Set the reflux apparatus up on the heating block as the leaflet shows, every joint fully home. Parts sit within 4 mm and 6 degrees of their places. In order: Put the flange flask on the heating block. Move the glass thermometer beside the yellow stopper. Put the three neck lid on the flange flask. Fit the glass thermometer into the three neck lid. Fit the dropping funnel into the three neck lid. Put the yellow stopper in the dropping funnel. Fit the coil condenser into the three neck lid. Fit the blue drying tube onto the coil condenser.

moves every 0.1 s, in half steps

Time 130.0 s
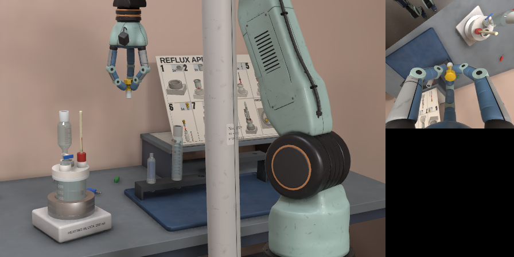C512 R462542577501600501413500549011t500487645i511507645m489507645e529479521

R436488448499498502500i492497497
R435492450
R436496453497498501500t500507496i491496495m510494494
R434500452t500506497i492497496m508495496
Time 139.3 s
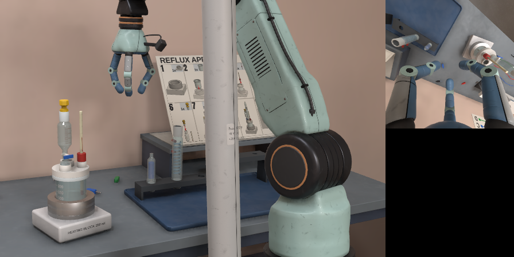C512 R463548594499600500416499446042t500471646i525515646m475515646e524485531

R533516542500468500500
R532518539502468501500
R532520539503468499500
R533520542501468498500
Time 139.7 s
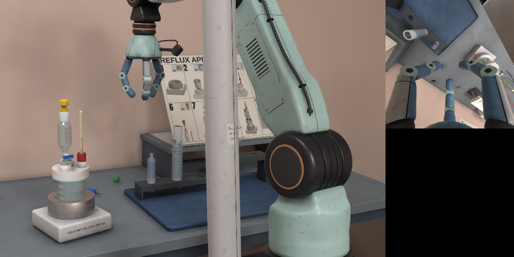C512 R470552602499600500432500427042t500471646i525515646m475515646e525486534

R531520543500468500500
R533522542500468500500
R534522540501468498500
R532520539501468498500
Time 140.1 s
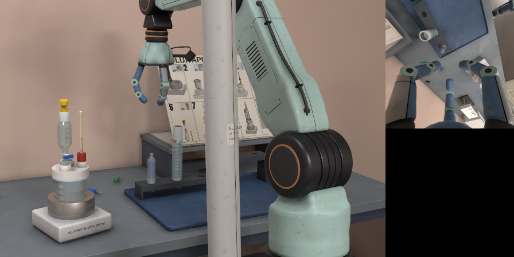C512 R478556612500600500452500412042t500471646i525515646m475515646e526489540

R532520541500468500500
R533520542500468500500
R532520541502470501500
R528524535503474499500
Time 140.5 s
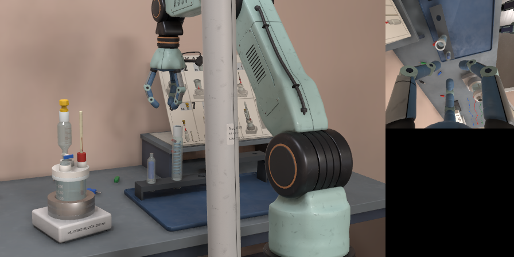C512 R485561621500600500474499403042t500471646i525515646m475515646e527492545

R525526532501478498500
R521530525500484500500
R517534521500490500500
R511534514
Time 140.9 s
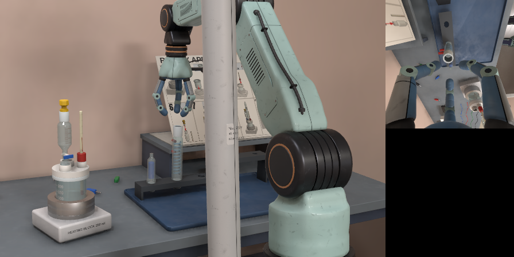C512 R490567626500600499487499401042t500471646i525515646m475515646e528495549

R507532508502498501500
R505528504
R504526502
R502524501
